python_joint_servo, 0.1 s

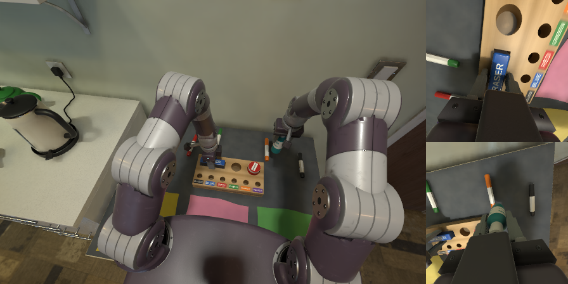R joints -1 30 20 92 0 28 0, 520 -185 967, 17 0 -98, 1 -100 0, 39. L joints -13 42 21 99 20 17 -96, 432 83 857, 0 -10 -99, -100 -1 0, 42. Torso joints 745. Base. Head 10 55. Camera 15 11 1610, 57 10 -82, 17 -99 0
right.servo_j([-0.009, 0.527, 0.353, 1.597, 0.002, 0.487, 0.002])
right.gripper.move(0.039)
left.servo_j([-0.220, 0.730, 0.371, 1.734, 0.344, 0.295, -1.668])
left.gripper.move(0.042)
torso.move(0.745)
base.move(0.000, 0.000, 0.000)
head.move(0.167, 0.955)

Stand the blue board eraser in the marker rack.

right.servo_j([-0.009, 0.526, 0.353, 1.598, 0.002, 0.487, 0.002])
right.gripper.move(0.000)
left.servo_j([-0.220, 0.711, 0.359, 1.746, 0.324, 0.313, -1.646])
left.gripper.move(0.044)
